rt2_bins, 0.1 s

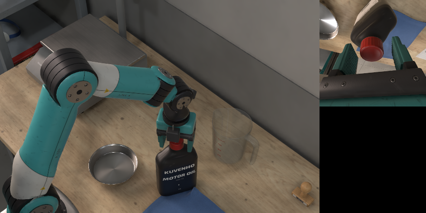R 621 -192 221, 0 -3 -100, 55 -83 2, 66. Camera 35 -784 1317, 44 49 -75, 73 -68 -2

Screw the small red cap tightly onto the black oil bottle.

0 128 128 132 128 128 128 1
